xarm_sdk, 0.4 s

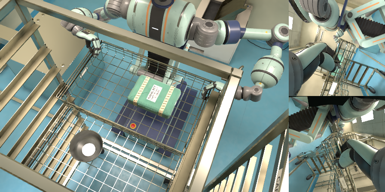R 256 -282 969, 51 43 -74, -25 90 36, 0, tips 15 40 123, 21 56 123, 4 53 125, -13 55 122. L 262 334 975, 49 -55 -68, 32 84 -45, 0, tips 16 -41 123, 21 -57 123, 8 -55 125, -12 -58 121. Camera 938 327 2044, -45 -21 -87, -42 91 0
right.set_servo_cartesian([256.3, -282.4, 969.1, 154.4, 34.7, -179.7])
right.set_gripper_position(0)
right.move_thumb(14.9, 39.8, 123.3)
right.move_index(20.6, 55.7, 123.3)
right.move_middle(4.1, 52.9, 125.2)
right.move_ring(-12.8, 54.5, 121.7)
left.set_servo_cartesian([261.6, 333.8, 974.5, -146.7, 35.5, -179.9])
left.set_gripper_position(3)
left.move_thumb(15.9, -40.7, 123.4)
left.move_index(20.7, -57.1, 123.0)
left.move_middle(7.9, -54.8, 125.2)
left.move_ring(-12.0, -57.6, 121.3)

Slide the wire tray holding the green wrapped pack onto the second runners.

right.set_servo_cartesian([252.4, -283.5, 970.9, 153.0, 35.0, -180.2])
right.move_thumb(19.0, 76.8, 101.3)
right.move_index(20.3, 48.2, 120.9)
right.move_middle(5.5, 33.9, 112.3)
right.move_ring(-10.8, 41.6, 114.7)
left.set_servo_cartesian([257.5, 334.0, 976.5, -145.2, 35.4, -180.1])
left.set_gripper_position(0)
left.move_thumb(21.4, -79.3, 99.3)
left.move_index(19.7, -43.1, 117.0)
left.move_middle(4.9, -38.8, 115.2)
left.move_ring(-11.0, -49.5, 118.3)
